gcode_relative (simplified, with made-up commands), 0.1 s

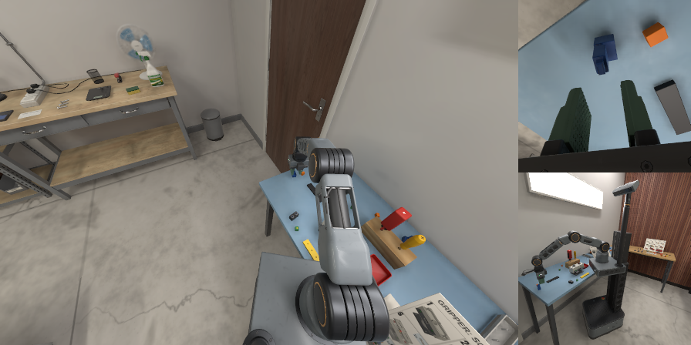R 638 76 899, -1 0 -100, 25 -97 0, 32. Base. Camera 16 178 1617, 63 10 -77, 16 -99 0

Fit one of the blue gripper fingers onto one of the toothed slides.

G4 P0
